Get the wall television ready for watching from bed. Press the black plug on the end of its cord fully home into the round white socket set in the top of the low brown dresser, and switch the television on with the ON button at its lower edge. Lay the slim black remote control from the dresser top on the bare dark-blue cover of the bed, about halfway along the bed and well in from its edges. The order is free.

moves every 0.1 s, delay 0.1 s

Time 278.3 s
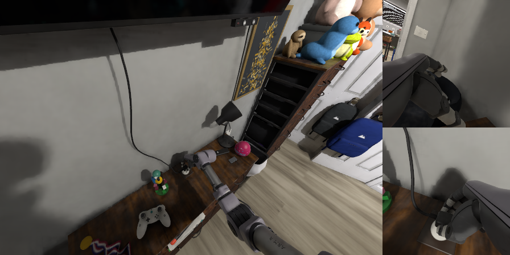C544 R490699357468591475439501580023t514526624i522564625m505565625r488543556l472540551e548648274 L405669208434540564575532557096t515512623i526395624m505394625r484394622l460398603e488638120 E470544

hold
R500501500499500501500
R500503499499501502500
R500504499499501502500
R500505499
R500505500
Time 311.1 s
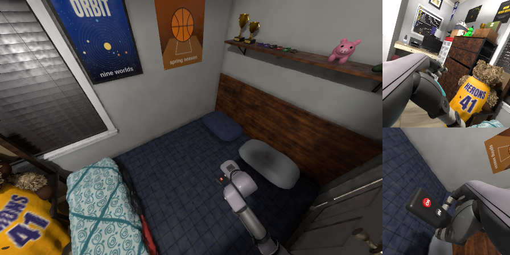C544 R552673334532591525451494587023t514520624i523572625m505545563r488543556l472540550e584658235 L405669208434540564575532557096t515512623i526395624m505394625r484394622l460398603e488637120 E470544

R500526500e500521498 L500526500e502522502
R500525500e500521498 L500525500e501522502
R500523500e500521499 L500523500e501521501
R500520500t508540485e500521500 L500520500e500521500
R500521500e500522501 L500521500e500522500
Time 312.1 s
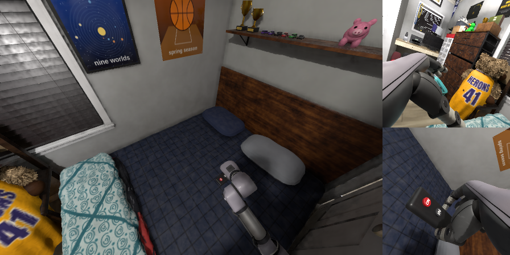C544 R552674334532591525451494587024t516520624i523572625m505545563r488543556l472540550e584658234 L405671208434540564575532557096t515512623i526395624m505394625r484394622l460398603e489638120 E470544

R500522500e500522500 L500522500e500522500
R500521500e500522500 L500521500e500522500
R500522500e500522500 L500522500e500522500
R500522500e500522500 L500522500e500522500
R500521500e500521501 L500521500e500521500
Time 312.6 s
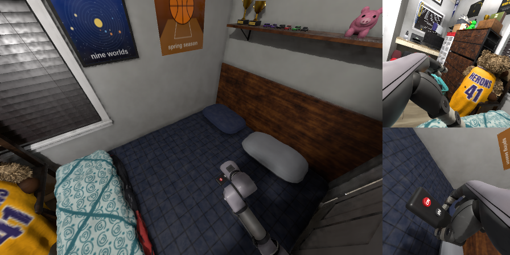C544 R552674334532591525451494587024t516520624i523572625m505545563r488543556l472540550e584658234 L405671208434540564575532557096t515512623i526395624m505394625r484394622l460398603e489637120 E470544

R500520500e500521501 L500520500e500521500
R500522500e500522500 L500522500e500522500
R500521500e500522501 L500521500e500522500
R500522500e499522500 L500522500e500522500
R500521501e499522501 L500522500e500522500
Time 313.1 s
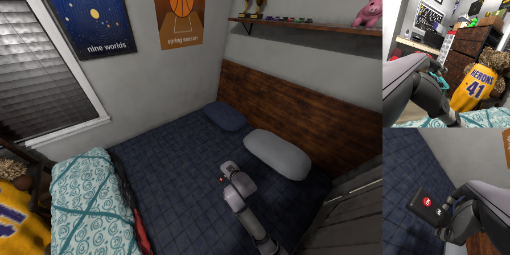C544 R552674334532591525451494587024t516520624i523572625m505545563r488543556l472540550e584658234 L405670208434540564575532557096t515512623i526395624m505394625r484394622l460398603e489637120 E470544

R500521500e500521500 L500522501e500522500
R500522500e500521500 L500522501e500522501
R500521500e500522500 L500522500e500522500
R500520500e500521501 L500520500e500521499
R500520500e500521500 L500521500e500521500
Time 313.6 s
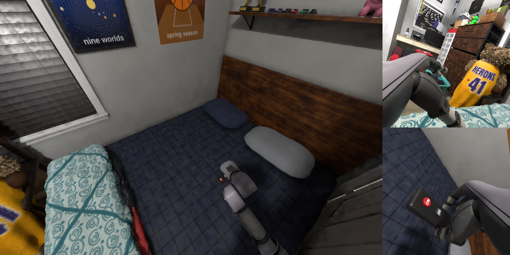C544 R552674334532591525451494587024t516520624i523572625m505545563r488543556l472540550e584658234 L405671208434540564575532557096t515512623i526395624m505394625r484394622l460398603e489638120 E470544

R500521500e500521500 L500521500e500521500
R500520500e499521500 L500520500e500521500
R500521500e499521500 L500521500e500521500
R500521500e500521500 L500522500e500521500
R500521500e500521500 L500521500e500521500
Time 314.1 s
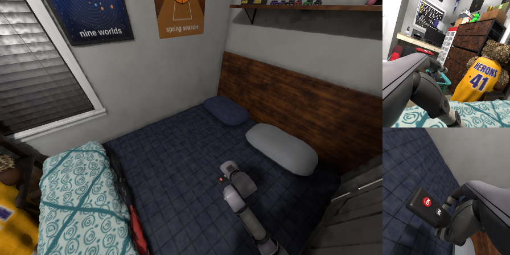C544 R552674334532591525451494587024t516520624i523572625m505545563r488543556l472540550e584658234 L405671208434540564575532557096t515512623i526395624m505394625r484394622l460398603e489638120 E470544

R500521500e500522500 L500521500e500521500
R500520500e500521501 L500520500e500521500
R500520500e500521501 L500520500e500521500
R500519500e500522501 L500520500e499521499
R500516500e500522503 L500517500e498521498
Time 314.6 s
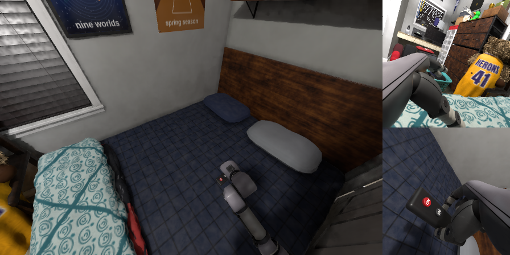C544 R552674334532591525451494587024t516520624i523572625m505545563r488543556l472540550e584658234 L405670208434540564575532557096t515512623i526395624m505394625r484394622l460398603e489637120 E470544

R500512501e500517503 L500512500e499516498
R500509501e500511501 L500509500e500511499
R500505500e499505500 L500506500e500505500
L500503500
Rt506540485
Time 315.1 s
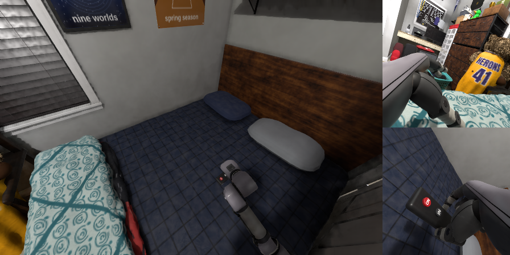C544 R552672334532591525451494587024t516520624i523572625m505545563r488543556l472540550e584659235 L405669208434540564575532557096t515512623i526395624m505394625r484394622l460398603e488638120 E470544

hold
hold
R499510502499500501500
R499521504499500502500
R498533506499500503500
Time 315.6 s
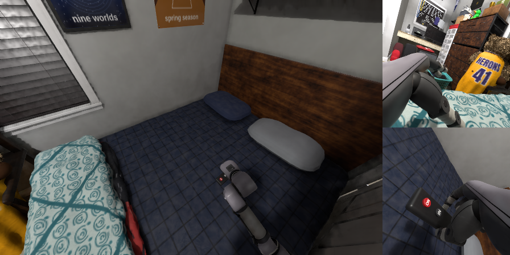C544 R552675334531592524451494587024t515520624i523572625m505545563r488543556l472540550e584659235 L405669208434540564575532557096t515512623i526395624m505394625r484394622l460398603e488638120 E470544

R498541508499500504500
R498548509498500504500
R498550509498500504500
R497552509498500505500
R497552509498500505500
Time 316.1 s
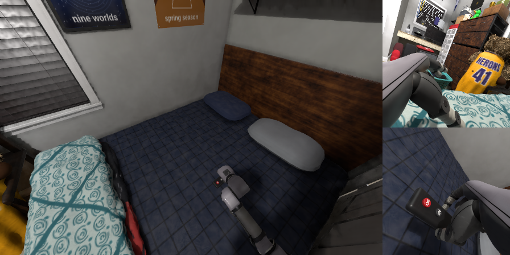C544 R551698338525594521451494587024t515520624i523572625m505545563r488543556l472540550e584659234 L405669208434540564575532557096t515512623i526395624m505394625r484394622l460398603e488638120 E470544

R497552509498500505500
R497551507499500504500
R498548504
R499544502500500501500
R499534501
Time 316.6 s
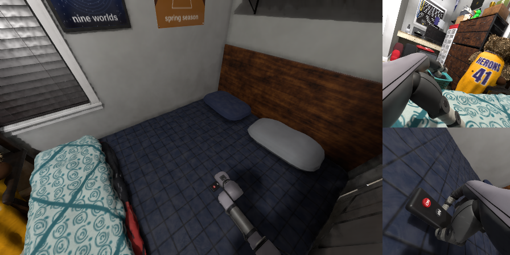C544 R550725342520596518452493587024t515520624i523572625m505545563r488543556l472540550e578660238 L405669208434540564575532557096t515512623i526395624m505394625r484394622l460398603e488638120 E470544

R499524500
R500512500
hold
hold
hold
R500501500
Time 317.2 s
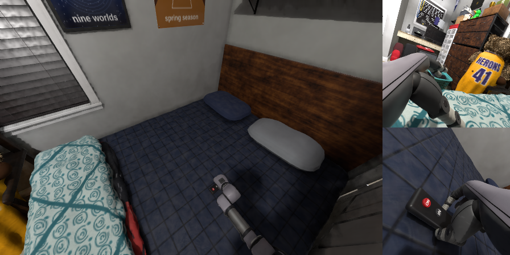C544 R550733342519596518452493587024t515520624i523572625m505545563r488543556l472540550e575660240 L405669208434540564575532557096t515512623i526395624m505394625r484394622l460398603e488638120 E470544

R500503500
R500505500
R500506500
R500506500
R500500500
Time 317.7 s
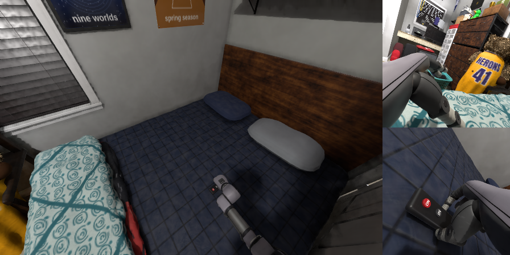C544 R549734342519596518452493587024t514520624i523572625m505545563r488543556l472540550e574660241 L405669208434540564576532557096t515512623i526395624m505394625r484394622l460398603e488638120 E470544

R501499500
hold
hold
hold
hold
R500500500t504521495i498478494
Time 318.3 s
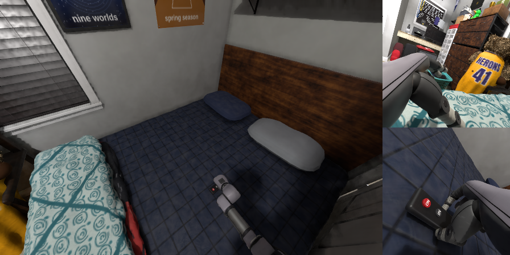C544 R550734342519596518452493587024t514520624i523572625m505545563r488543556l472540550e574660240 L405669208434540564575532557096t515512623i526395624m505394625r484394622l460398603e488638120 E470544

Rt499500500i500499500
Rt500499500i500501500
hold
Rt501500500i500500499
Rt501499500i500500499
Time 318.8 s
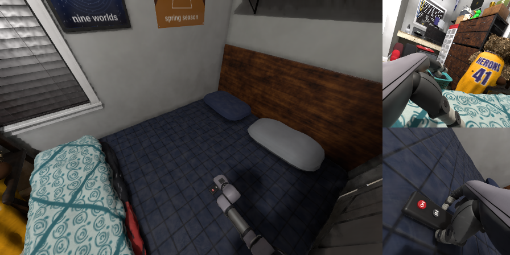C544 R550734342519596518452493587027t514517624i523575625m505545563r488543556l472540550e574660240 L405669208434540564575532557096t515512623i526395624m505394625r484394622l460398603e488638120 E470544

Rt501495500i501504500m500500501
Rt501491500i501509501m500499505r500498505l500499504
Rt501488500i501511501m500500506r500499505l501498506
Rt501488499i501508500m500500506r500499505l501498506
Rt501491499m500500506r500499505l500499504
